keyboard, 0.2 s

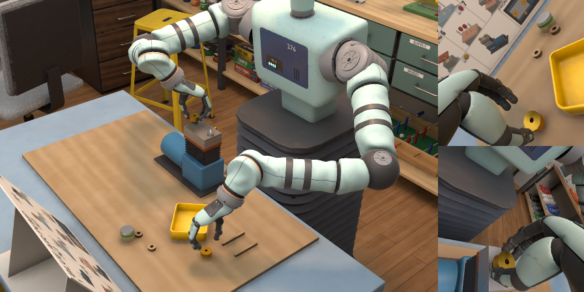R -61 760 1287, 0 100 0, 100 0 5, 21, tips 14 23 104, 18 56 105, 3 56 105. L -23 906 966, 0 100 0, 88 0 47, 38, tips 12 -14 105, 17 -65 106, 3 -65 105. Base. Camera 1767, 0 55 83, 100 -1 0

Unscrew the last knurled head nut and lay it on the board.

R> e1 x14 thumb 1 -10 3 index 0 6 2 middle 0 3 1
